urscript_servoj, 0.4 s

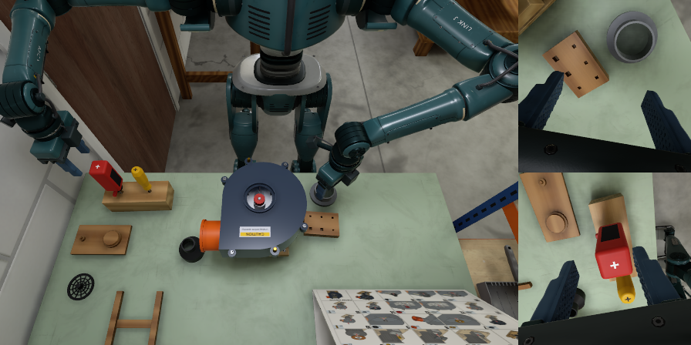R joints 82 92 -88 103 -91 84 -81, 355 -504 1028, 0 0 -100, -100 -2 0, 55. L joints 88 37 -115 115 -103 67 -59, 370 131 923, 0 0 -100, -64 77 0, 79. Torso joints 495. Base. Camera 736 -60 1635, -50 -1 -87, 0 100 -1
servoj([1.4326, 1.6071, -1.5441, 1.7932, -1.5918, 1.4611, -1.4051]) # right
rq_move(127) # right
servoj([1.5314, 0.6403, -2.0037, 2.0045, -1.8051, 1.1742, -1.0266]) # left
rq_move(71) # left
set_torso([0.495])
set_base([0.000, 0.000, 0.0000])

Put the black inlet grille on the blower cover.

servoj([1.3077, 1.5074, -1.6168, 1.5601, -1.5849, 1.2615, -1.5368]) # right
rq_move(188) # right
